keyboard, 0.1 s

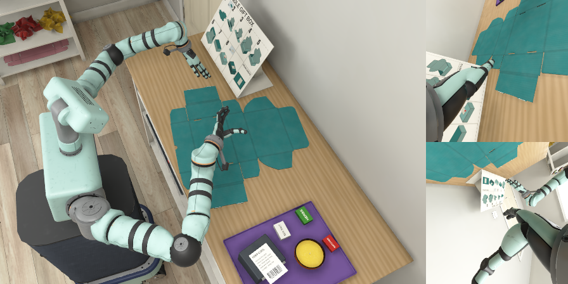R 96 1035 751, 85 -25 46, -38 31 87, 81, tips 13 -31 89, 18 110 90, 3 111 91. L -88 1232 1152, -18 98 7, -91 -19 38, 22, tips 47 -87 63, 22 -118 85, 4 -126 89. Base. Camera 2202, 1 84 54, 100 -1 0

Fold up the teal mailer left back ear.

R> d17 f12 s4 i4 e5 j9 L> x1
